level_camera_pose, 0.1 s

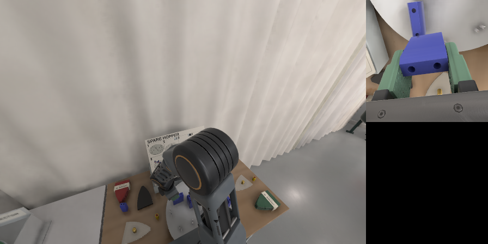R -50 641 334, 22 97 12, 45 1 -89, 44. Base. Camera 1643, 0 54 84, 100 0 0
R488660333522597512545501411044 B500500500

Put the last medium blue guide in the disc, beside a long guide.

R482668326522597509540500408034
